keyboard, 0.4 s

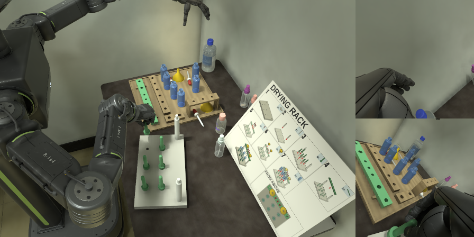R -125 752 652, 3 100 8, 72 -8 69, 3, tips 12 30 104, 20 47 106, 4 46 105, -8 36 47, -18 35 43. L 70 594 1071, 20 95 -23, -97 17 -16, 81, tips 13 10 103, 18 -89 104, 3 -90 105, -11 -90 102, -24 -88 86. Base. Camera 875, -1 75 67, 100 1 0

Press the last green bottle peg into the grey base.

R> d3 f7 s31 x3
